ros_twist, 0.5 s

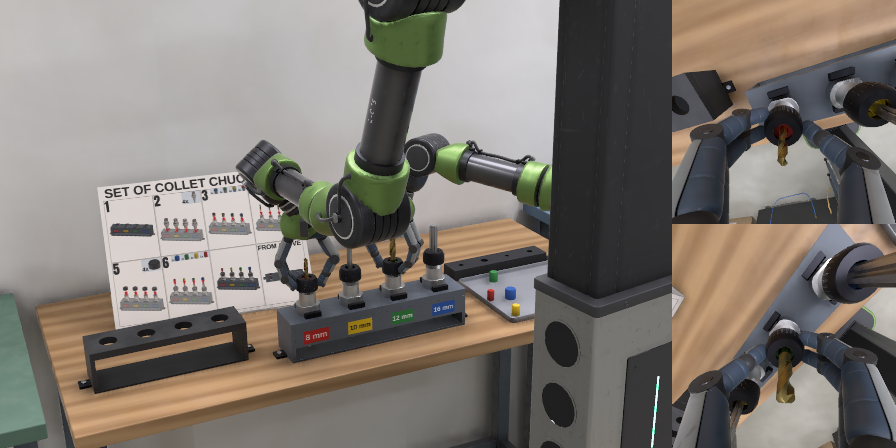R 484 -10 968, 0 0 -100, -82 -57 0, 34, tips 0 -26 145, 12 24 147, -12 25 146. L 509 166 967, 0 0 -100, -51 -86 0, 34, tips 0 27 145, 12 -24 146, -12 -25 146. Base. Camera -957 954 1690, 81 -47 -35, -51 -86 -3

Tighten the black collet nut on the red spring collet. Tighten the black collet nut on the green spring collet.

right_twist: {linear: {x: -0.003, y: -0.001, z: 0.000}, angular: {x: -0.01, y: 0.02, z: 1.72}}
right_gripper: {position: 0.043}
right_thumb: {thumb_x: 0.000, thumb_y: -0.018, thumb_z: 0.002}
right_index: {index_x: 0.000, index_y: 0.014, index_z: 0.002}
right_middle: {middle_x: 0.000, middle_y: 0.014, middle_z: 0.002}
left_twist: {linear: {x: 0.002, y: 0.001, z: 0.000}, angular: {x: 0.00, y: 0.00, z: 1.71}}
left_gripper: {position: 0.042}
left_thumb: {thumb_x: 0.000, thumb_y: 0.015, thumb_z: 0.002}
left_index: {index_x: 0.000, index_y: -0.014, index_z: 0.002}
left_middle: {middle_x: 0.000, middle_y: -0.015, middle_z: 0.002}
cmd_vel: {linear: {x: 0.000, y: 0.000}, angular: {z: 0.000}}
